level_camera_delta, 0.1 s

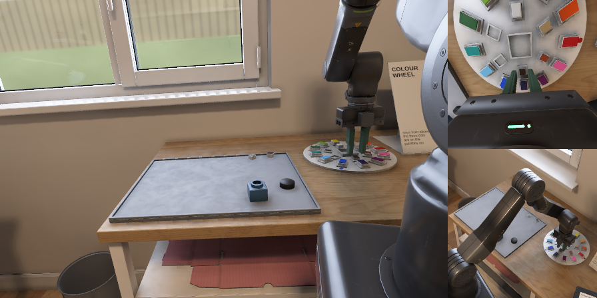R 359 269 707, 0 100 0, 100 0 -1, 23. Base. Camera 312, -2 32 95, 100 7 0

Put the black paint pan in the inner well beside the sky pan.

R487469503500493500507 B500500500
